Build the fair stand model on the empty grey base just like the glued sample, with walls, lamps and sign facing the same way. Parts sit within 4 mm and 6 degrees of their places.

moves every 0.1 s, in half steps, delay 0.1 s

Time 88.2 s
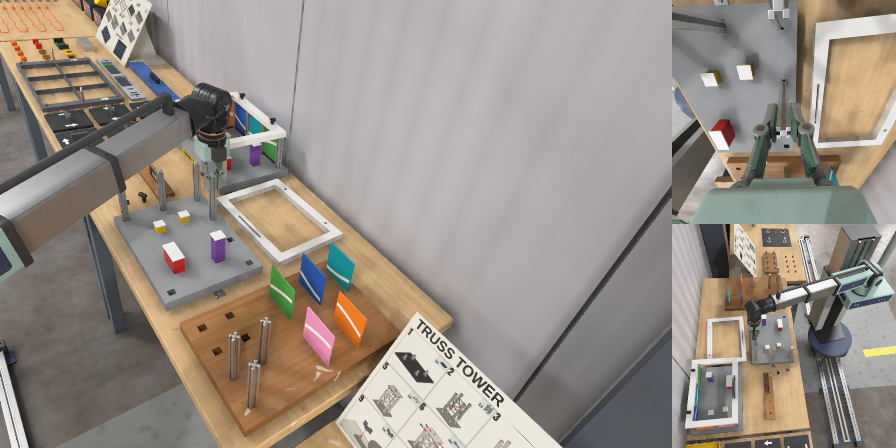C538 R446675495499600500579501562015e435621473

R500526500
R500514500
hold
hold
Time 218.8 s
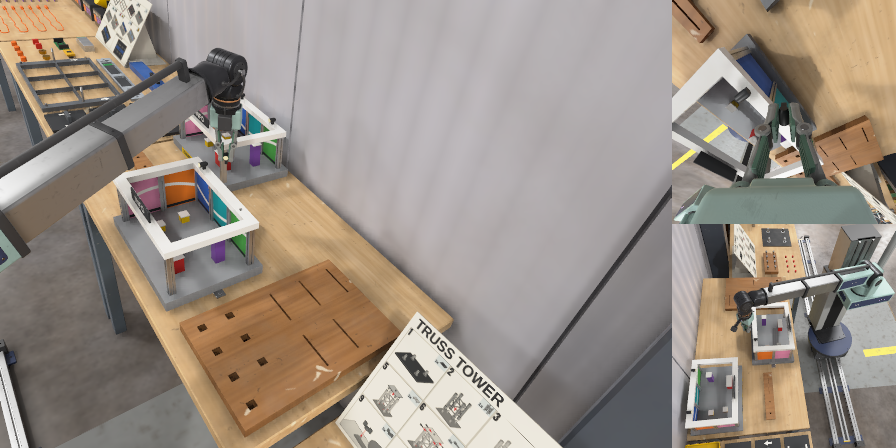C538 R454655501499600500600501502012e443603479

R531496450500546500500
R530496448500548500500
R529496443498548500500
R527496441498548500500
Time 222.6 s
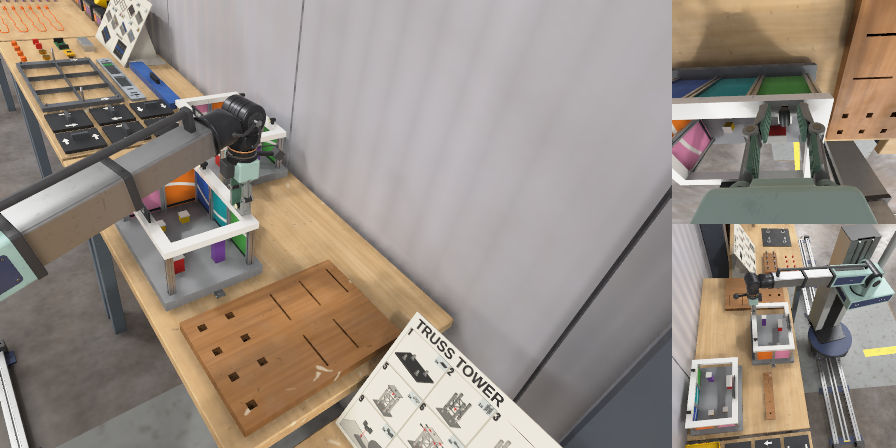C538 R468665465499600499562500422034e454613446

R500486500
R500460500
R500432500
R500412500
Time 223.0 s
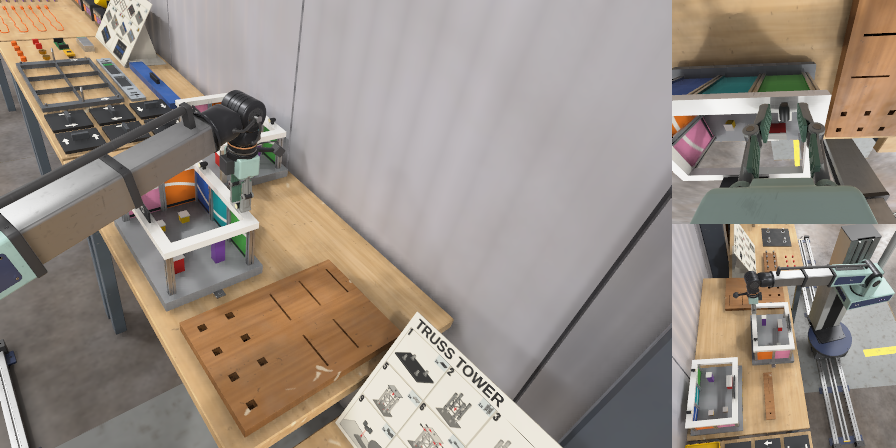C538 R468661465499600500562500422034e454610446

R500408500500500500526
R500418500
R500442500
R500470500
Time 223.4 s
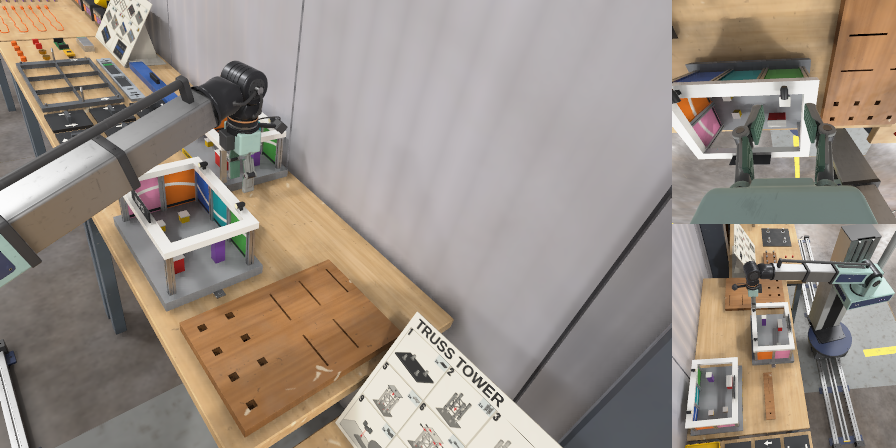C538 R468646465500600500562500422060e454597446

hold
hold
hold
hold
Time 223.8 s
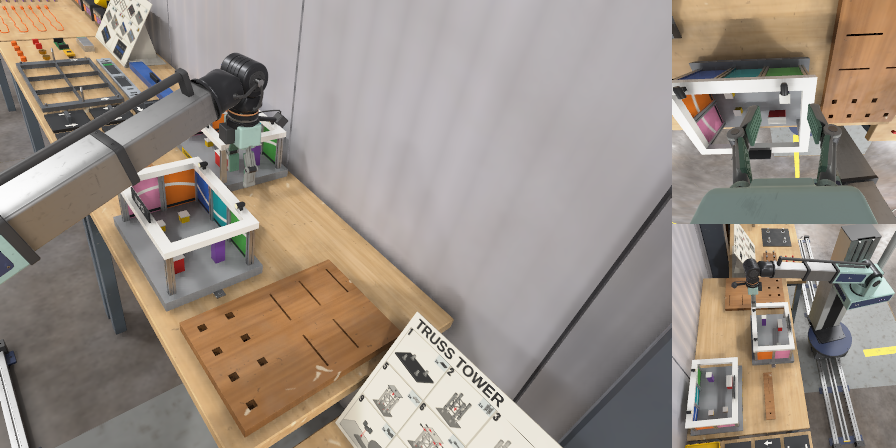C538 R468644465499600500562500422060e454594447

hold
hold
hold
hold
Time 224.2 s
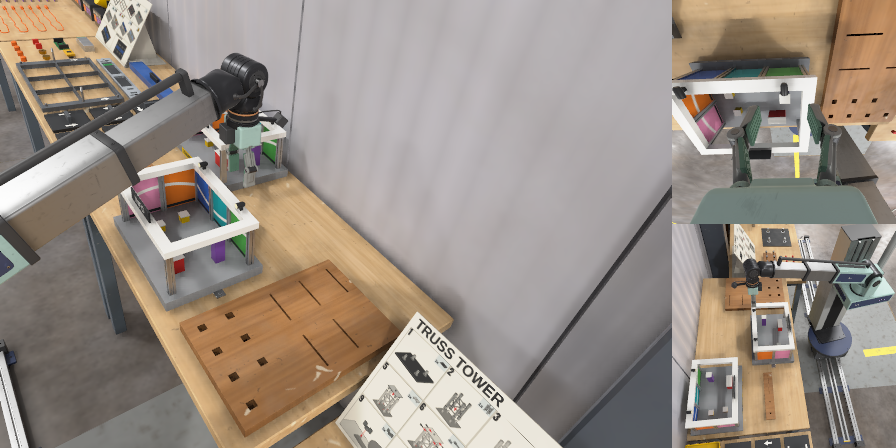C538 R468644465499600500562500422060e454594447

hold
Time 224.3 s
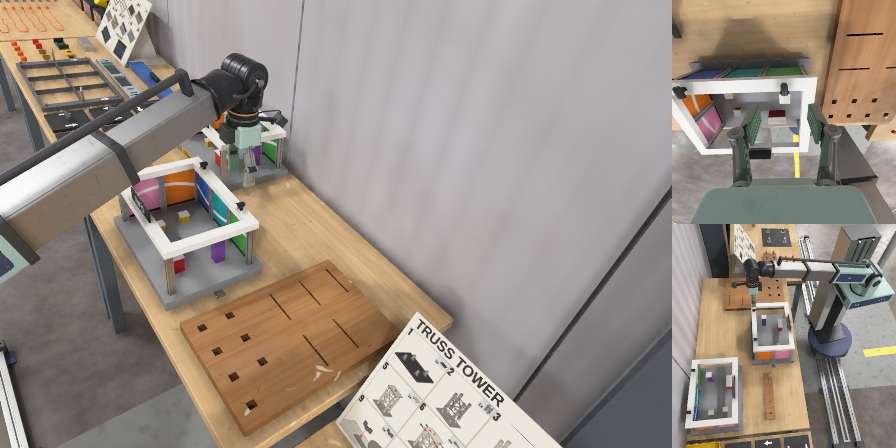C538 R468644465499600500562500422060e454594447

hold
hold
hold
hold
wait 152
done
